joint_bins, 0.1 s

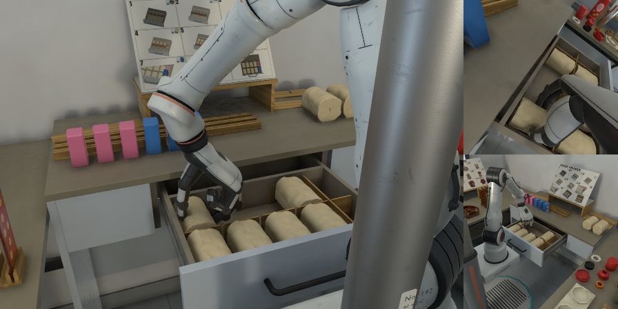R joints -27 12 119 -40 67 114, 496 156 66, 7 31 -95, 0 -95 -31, 55, tips 21 23 177, 34 100 178, 9 101 178, -14 57 92, -30 56 83. Torso joints 390. Base. Camera -231 335 583, 85 -30 -44, -34 -94 -1

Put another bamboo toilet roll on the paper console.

128 126 128 128 131 126 93 128 128 128 128 128 128 128 128 128 128 128 128 128 128 128 128 128 128 128
